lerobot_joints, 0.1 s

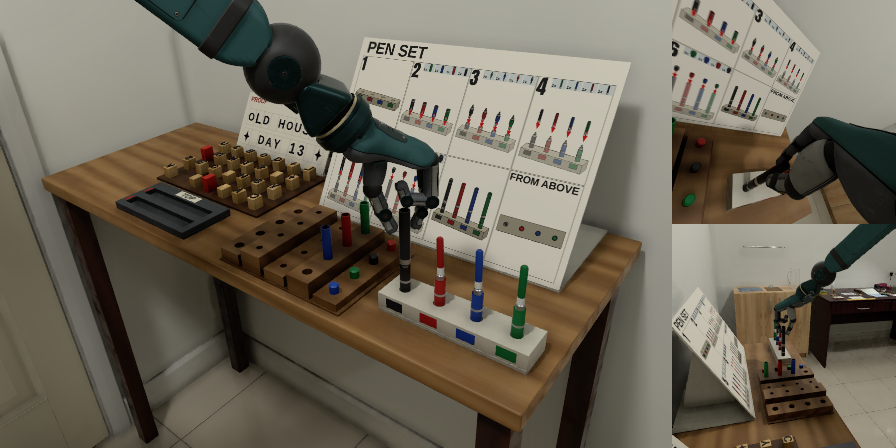R joints 20 34 99 6 0, 658 -201 928, 5 -2 -100, 94 -34 6, 7, tips 16 30 125, 16 60 126, 7 45 69. Torso joints 605. Camera 322 -692 1257, 39 78 -48, 88 -48 -7
{"j1.pos": 20.0, "j2.pos": 34.4, "j3.pos": 99.2, "j4.pos": 6.1, "j5.pos": 0.0, "grip.pos": 7, "thumb_x.pos": 15.9, "thumb_y.pos": 30.4, "thumb_z.pos": 124.6, "index_x.pos": 15.8, "index_y.pos": 60.0, "index_z.pos": 125.8, "middle_x.pos": 6.7, "middle_y.pos": 44.5, "middle_z.pos": 69.3, "t1.pos": 605.0}

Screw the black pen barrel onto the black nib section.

{"j1.pos": 20.0, "j2.pos": 34.4, "j3.pos": 99.2, "j4.pos": 6.1, "j5.pos": 0.0, "grip.pos": 4, "thumb_x.pos": 5.9, "thumb_y.pos": 33.4, "thumb_z.pos": 124.6, "index_x.pos": 25.8, "index_y.pos": 58.0, "index_z.pos": 125.8, "middle_x.pos": 6.6, "middle_y.pos": 44.4, "middle_z.pos": 68.4, "t1.pos": 605.0}
